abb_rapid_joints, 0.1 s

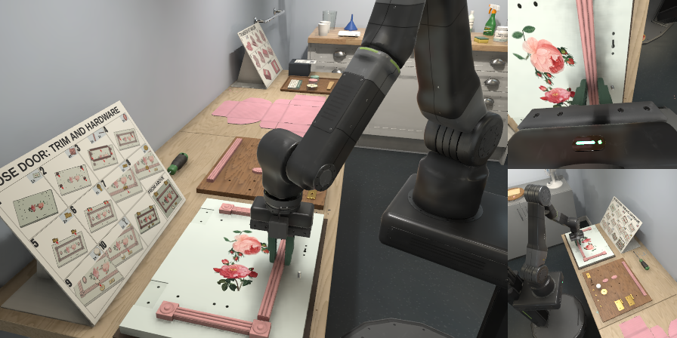R joints -69 43 98 -1 40 139, 281 390 34, 1 -2 -100, -94 -35 0, 19. Torso joints 501. Base. Camera -24 922 545, 51 -73 -46, -82 -57 0
MoveAbsJ [-69.1,42.6,98.2,-1.1,39.9,139.4], vmax, fine, tool0;
g_MoveTo 18.9;
Set_torso [501.0];
Set_base [0.0,0.0,0.0];

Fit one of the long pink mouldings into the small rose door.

MoveAbsJ [-69.1,42.9,98.5,-0.9,38.6,139.2], vmax, fine, tool0;
g_MoveTo 0.0;
Set_base [0.2,-0.1,0.0];
